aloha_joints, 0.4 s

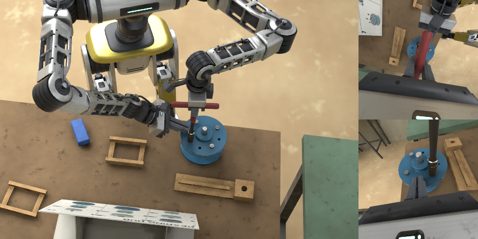R joints 91 17 -134 114 -26 -26 114, 357 84 896, 25 80 -55, 96 -30 0, 3. L joints 92 32 -80 108 95 -100 -31, 400 91 1066, 1 0 -100, -95 30 0, 17. Torso joints 456. Base. Camera 1249 -288 2466, -50 20 -84, 28 96 6
[1.608, 0.552, -1.396, 1.878, 1.654, -1.749, -0.543, 0.16, 1.591, 0.299, -2.347, 1.988, -0.449, -0.449, 1.993, 0.03, 0.456, 0.000, 0.000, 0.000]

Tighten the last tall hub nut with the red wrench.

[1.622, 0.546, -1.383, 1.862, 1.674, -1.767, -0.550, 0.00, 1.589, 0.289, -2.356, 1.977, -0.439, -0.445, 1.993, 0.06, 0.456, 0.000, 0.000, 0.000]
